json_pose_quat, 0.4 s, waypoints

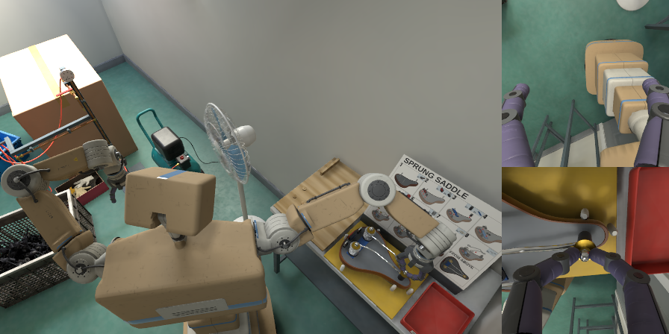R -57 -713 126, 0 1 -100, -92 -40 0, 9, tips 0 -14 146, 0 12 147. L 331 238 264, 0 0 -100, 0 -100 0, 126, tips 0 75 146, 0 -74 147. Base. Camera -374 -193 1203, 63 -3 -77, -13 -99 -7
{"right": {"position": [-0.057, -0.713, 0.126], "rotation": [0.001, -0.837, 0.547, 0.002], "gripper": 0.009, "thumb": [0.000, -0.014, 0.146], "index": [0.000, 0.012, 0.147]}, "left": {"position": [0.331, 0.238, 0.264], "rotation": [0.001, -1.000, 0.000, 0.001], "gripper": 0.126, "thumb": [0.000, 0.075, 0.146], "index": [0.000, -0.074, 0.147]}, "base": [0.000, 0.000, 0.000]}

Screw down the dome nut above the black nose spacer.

{"right": {"position": [-0.056, -0.713, 0.126], "rotation": [0.000, -0.496, 0.868, 0.003], "gripper": 0.000, "thumb": [0.000, -0.009, 0.144], "index": [0.000, 0.001, 0.143]}, "left": {"rotation": [0.000, -1.000, 0.000, 0.001]}}
